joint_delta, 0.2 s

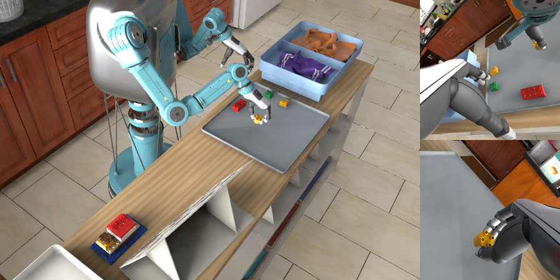R joints 36 10 -40 98 -5 -93 56, 533 -113 846, 1 0 -100, 95 -31 1, 25, tips 15 24 124, 21 66 126, 4 63 125. L joints 22 -6 -35 131 -19 -115 24, 405 65 950, 0 0 -100, -100 0 0, 96, tips 15 12 123, 21 -106 124, 4 -106 125. Torso joints 309. Base. Camera 554 -1336 1915, -12 70 -71, 98 20 3

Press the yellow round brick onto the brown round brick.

R452597543611551481483485t501511498i500493498m500497499 B500500500
